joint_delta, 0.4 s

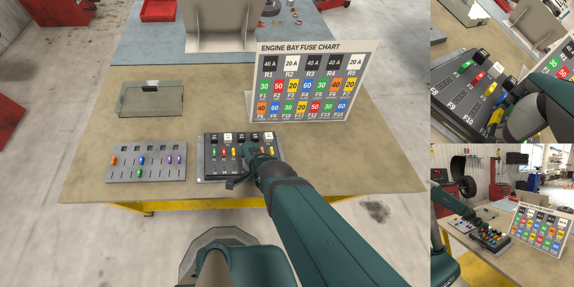R joints -89 1 132 10 0, 49 442 78, 0 0 -100, 1 100 0, 13, tips 15 28 124, 15 66 125, 7 45 63. Torso joints 480. Base. Head 88 62. Camera -58 237 613, 2 47 -88, 100 -4 0

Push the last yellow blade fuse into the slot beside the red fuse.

R500516507478500487t502520494i503479494m500500500
